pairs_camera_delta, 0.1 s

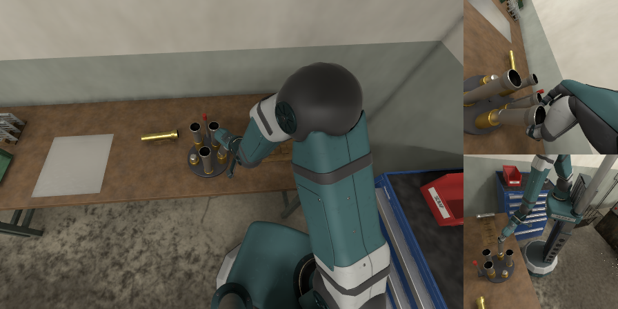R -20 -51 830, 9 6 99, -72 -69 11, 26, tips 15 18 125, 15 74 126, 7 45 63. Base. Camera 1737, 0 -48 -88

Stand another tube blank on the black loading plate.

position x=-4 y=-2 z=+5 rotation rx=-0.5 ry=+0.2 rz=-0.7 grip=-15 thumb thumb_x=+1 thumb_y=+13 thumb_z=-2 index index_x=+1 index_y=-13 index_z=-3 middle middle_x=+0 middle_y=+0 middle_z=+0 | base forward=+0 left=+0 turn_left=+0.0
